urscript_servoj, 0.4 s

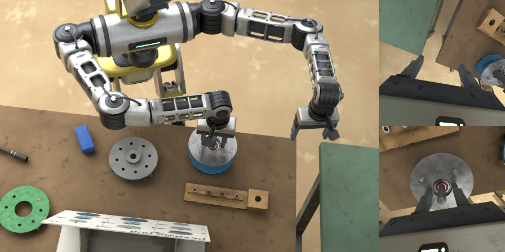R joints 95 -10 -90 73 -85 91 -74, 390 134 885, 0 0 -100, -38 -92 0, 49. L joints 101 59 -84 77 93 -106 8, 486 393 971, 0 0 -100, -19 -98 0, 85. Torso joints 308. Base. Camera 1249 -288 2466, -50 20 -84, 28 96 6
servoj([1.6624, -0.1781, -1.5709, 1.2778, -1.4765, 1.5798, -1.2909]) # right
rq_move(142) # right
servoj([1.7660, 1.0218, -1.4678, 1.3472, 1.6159, -1.8550, 0.1473]) # left
rq_move(57) # left
set_torso([0.308])
set_base([0.000, 0.000, 0.0000])

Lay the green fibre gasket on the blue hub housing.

servoj([1.6995, -0.1771, -1.5395, 1.2669, -1.4492, 1.6152, -1.2984]) # right
